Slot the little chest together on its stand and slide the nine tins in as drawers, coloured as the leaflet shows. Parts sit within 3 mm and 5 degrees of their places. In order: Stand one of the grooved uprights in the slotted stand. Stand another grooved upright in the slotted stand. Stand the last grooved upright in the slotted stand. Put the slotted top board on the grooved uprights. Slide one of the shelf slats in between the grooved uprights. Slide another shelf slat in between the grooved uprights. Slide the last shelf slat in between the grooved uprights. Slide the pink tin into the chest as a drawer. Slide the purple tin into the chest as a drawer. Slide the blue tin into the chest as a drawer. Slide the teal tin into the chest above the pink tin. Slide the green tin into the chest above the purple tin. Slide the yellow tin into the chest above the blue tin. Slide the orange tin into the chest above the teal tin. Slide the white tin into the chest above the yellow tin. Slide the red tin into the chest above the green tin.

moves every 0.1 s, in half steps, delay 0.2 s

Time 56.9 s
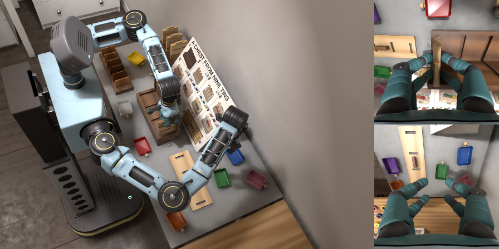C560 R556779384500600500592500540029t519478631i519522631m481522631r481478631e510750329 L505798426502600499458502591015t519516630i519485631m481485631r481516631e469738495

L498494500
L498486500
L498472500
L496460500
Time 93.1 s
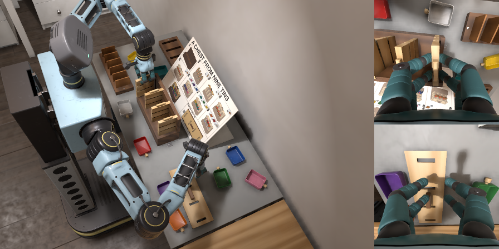C560 R530823377500600500592500540029t519478631i519522631m481522631r481478631e493755312 L478793474500600496450504587005t518509630i519488630m481488630r481509630e431736537

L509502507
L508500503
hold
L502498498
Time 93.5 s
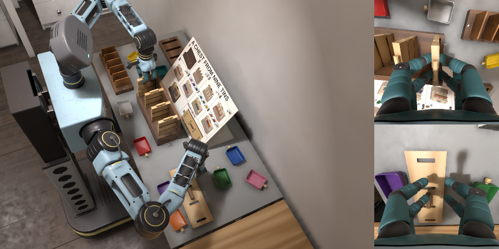C560 R530823377500600500592500540029t519478631i519522631m481522631r481478631e493755312 L480794475500600496450503587005t518509630i519488630m481488630r481509630e431737536

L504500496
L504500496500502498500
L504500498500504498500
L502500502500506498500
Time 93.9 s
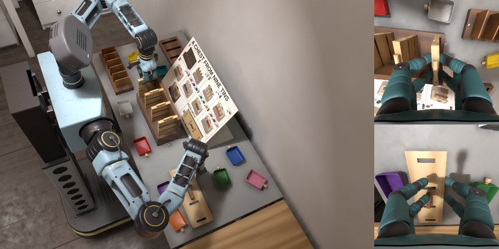C560 R530823377500600500592500540029t519478631i519522631m481522631r481478631e493755312 L480794475500600496450503587005t518509630i519488630m481488630r481509630e432737536

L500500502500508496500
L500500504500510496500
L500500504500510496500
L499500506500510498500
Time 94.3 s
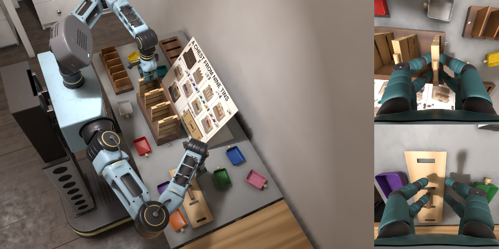C560 R530823378500600500592500540029t519478631i519522631m481522631r481478631e493755312 L481794475500600496453504588005t518509630i519488630m481488630r481509630e432737536

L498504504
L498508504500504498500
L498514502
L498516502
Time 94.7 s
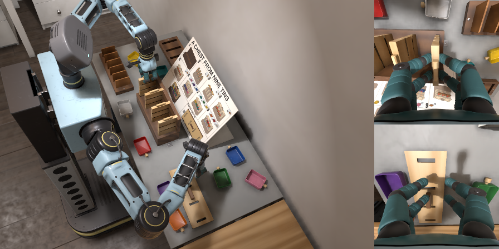C560 R530823377500600500592500540029t519478631i519522631m481522631r481478631e493755312 L481794476502600496458504590005t518509630i519488630m481488630r481509630e431737537

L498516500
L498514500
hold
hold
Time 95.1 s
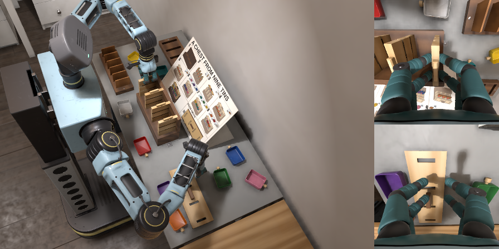C560 R530823377500600500592500540029t519478631i519522631m481522631r481478631e493755312 L481797476502600497458504591005t518509630i519488630m481488630r481509630e431739537

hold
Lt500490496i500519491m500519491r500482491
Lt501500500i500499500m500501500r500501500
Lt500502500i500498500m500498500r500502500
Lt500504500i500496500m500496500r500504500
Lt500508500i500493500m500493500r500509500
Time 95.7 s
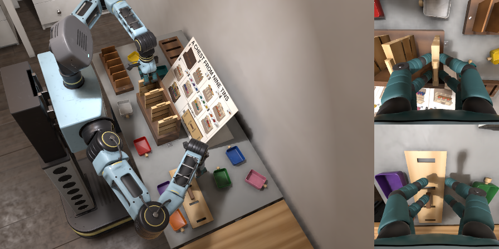C560 R530823377500600500592500540029t519478631i519522631m481522631r481478631e493755312 L481798476502600497458504591008t519510630i519486631m481486631r481511631e431739537

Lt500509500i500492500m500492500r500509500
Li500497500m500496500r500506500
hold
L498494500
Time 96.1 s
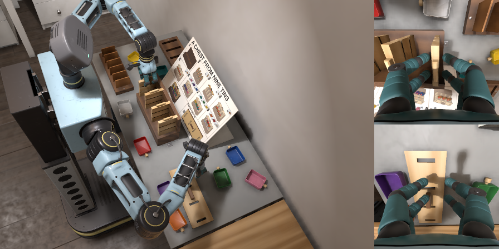C560 R530823377500600500592500540029t519478631i519522631m481522631r481478631e493755312 L481798476502600496458504591024t519519630i519479631m481479631r481519631e431739537

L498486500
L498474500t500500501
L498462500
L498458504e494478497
